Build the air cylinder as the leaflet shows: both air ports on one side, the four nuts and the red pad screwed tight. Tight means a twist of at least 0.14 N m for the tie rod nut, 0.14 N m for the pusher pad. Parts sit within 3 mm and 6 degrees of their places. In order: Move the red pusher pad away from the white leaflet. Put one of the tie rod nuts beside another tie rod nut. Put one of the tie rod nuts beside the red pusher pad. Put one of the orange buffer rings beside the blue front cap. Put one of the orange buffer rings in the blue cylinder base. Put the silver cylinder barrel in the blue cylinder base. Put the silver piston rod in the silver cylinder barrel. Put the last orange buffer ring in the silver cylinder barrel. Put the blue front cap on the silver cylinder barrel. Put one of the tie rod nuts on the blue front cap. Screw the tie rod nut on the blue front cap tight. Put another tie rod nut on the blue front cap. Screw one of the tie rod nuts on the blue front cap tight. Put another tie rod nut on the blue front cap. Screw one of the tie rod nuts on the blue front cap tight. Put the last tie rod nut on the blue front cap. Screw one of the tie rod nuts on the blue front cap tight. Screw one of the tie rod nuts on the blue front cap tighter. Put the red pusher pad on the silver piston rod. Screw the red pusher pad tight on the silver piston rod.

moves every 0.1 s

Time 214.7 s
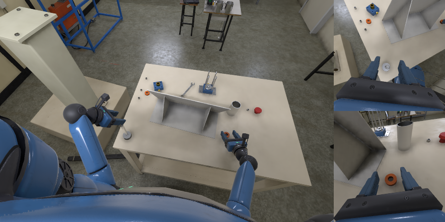C557 R592712347493547588600500508060e555654232 L444667346542582540568500427052e450654258 E511557

R500514501
R500508500
hold
hold
R500499500500499500460
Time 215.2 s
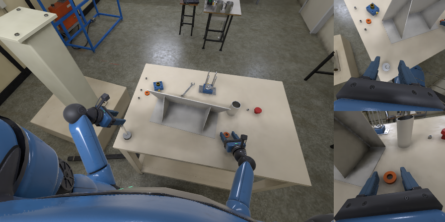C557 R592715347493547588600500508060e556654234 L444667346542582540568500427052e450654258 E511557

R500500500500499500460
R500500500500500500460
hold
R500500500500500500460
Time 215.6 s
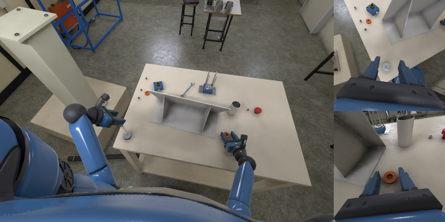C557 R592715347492547588600500509043e556654234 L444667346542582540568500427052e450654258 E511557

R500500500500500500460
R500500500500500500490
R500500500500500500490
R500500500500500500490
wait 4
R500488500 L499509500
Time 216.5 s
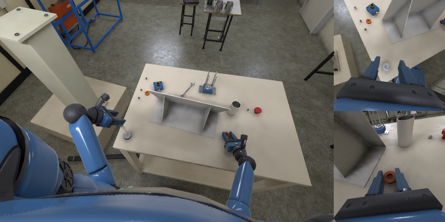C557 R592715347492547588600500509033e557654234 L444667346542582540568500427052e450654258 E511557

R500477501 L499518500
R500476501 L499513500
R499481500
R500489500
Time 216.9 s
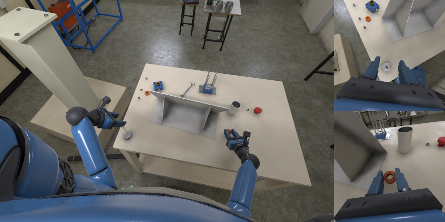C557 R592706347493547588600500508033e555654231 L444672346542582540568500427052e451654256 E511557

hold
hold
hold
L500511499
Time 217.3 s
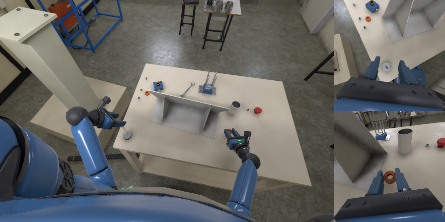C557 R592705347492547588600500509033e554654231 L444672346542582540568500427052e451654256 E511557

L500523498
L500527498
L500526498
L500522498
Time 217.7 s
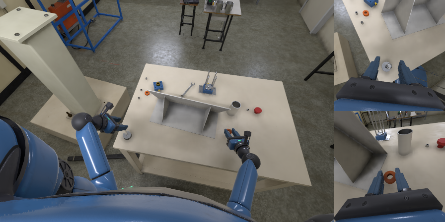C557 R592705347492547588600500509033e555654231 L444683346542582539568500427052e453654252 E511557

L500516500
L500508500
hold
hold
hold
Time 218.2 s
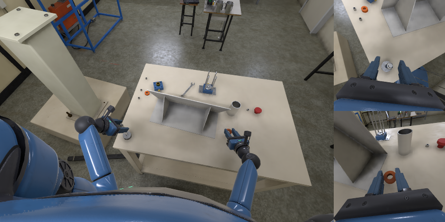C557 R592705347492547588600500509033e555654231 L444687345542582540568500427052e453654251 E511557

L501500500500500500460
L501500500500500500460
L500500500500500500460
hold
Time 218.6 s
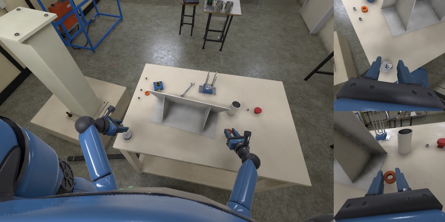C557 R592705347492547588600500509033e555654231 L444687345542582540568500427038e453654251 E511557

L500499500500500500460
L500499500500500500469
hold
hold
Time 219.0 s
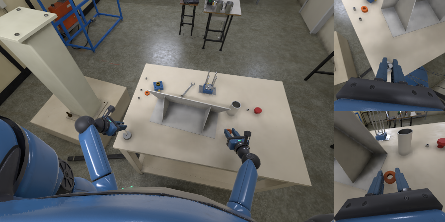C557 R592705347492547588600500509033e555654231 L444687345542582539568500427016e453654251 E511557

hold
hold
R512493491 L500488499
R525485482500501500500 L500477499
R536481475501502499500 L500475500
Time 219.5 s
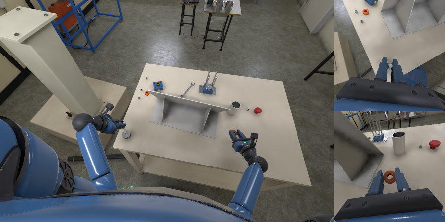C557 R599700342493546588600500508033e554654230 L444681345542582539569500427016e453654252 E511557

R542479470 L500479499
R545477467501502499500 L500487499
R545476467501502499500
R545476466501502499500
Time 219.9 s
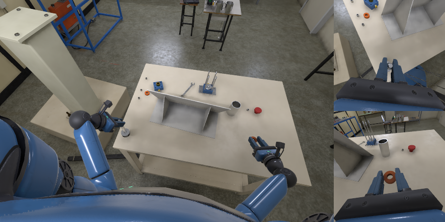C557 R616691329496545589600498505033e553654232 L444677345542582540568500427016e452654254 E511557

R545476465500502498500
R545476466500502498500
R545476467500502498500
R545475466500503498500
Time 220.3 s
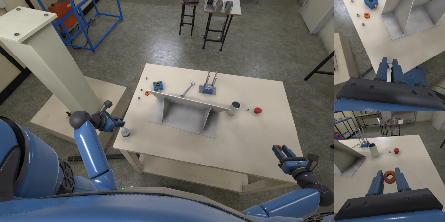C557 R639679312501545590600495502033e560654236 L444677345542582540568500427016e452654253 E511557

R545475465500503498500
R544475465500503497500
R544475466500504497500
R545475466500505497500
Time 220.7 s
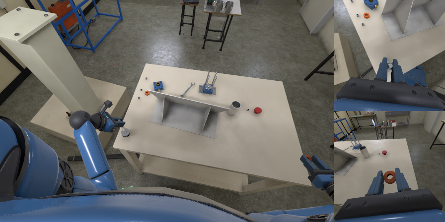C557 R658668297507544589600491496033e573652237 L444677345542582540568500427016e452654253 E511557

R545476466499505497500
R540478469499504497500
R534481473499503497500
R525486480500503498500 L500499500
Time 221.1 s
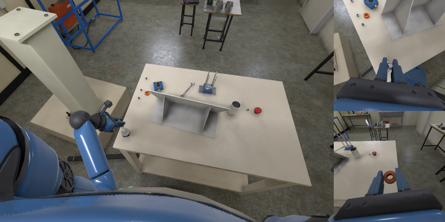C557 R675659284514545588599486491033e586649234 L444677345542582540568500427016e452654253 E511557

R516490487500502499500
R508494494
hold
hold
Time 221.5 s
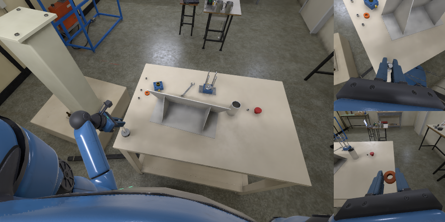C557 R678657281516545588598486490033e590647233 L444677345542582540568500427016e452654253 E511557

hold
R500500499
B500498500
B500494501
B499491501
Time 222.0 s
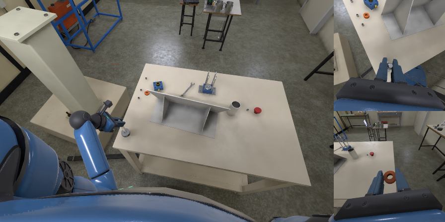C557 R678657281516545588598486490033e591647233 L444677345542582539568500427016e453654253 E511557

B499489502
B499487502
B499484502
B499482502
